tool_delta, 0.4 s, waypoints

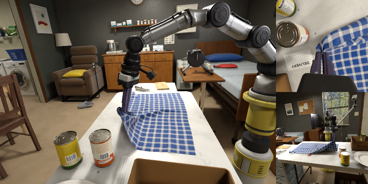R -67 248 510, -22 97 -1, 48 12 87, 3. Camera 419, -2 34 94, 100 6 0

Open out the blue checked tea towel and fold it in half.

R414529474489484515498
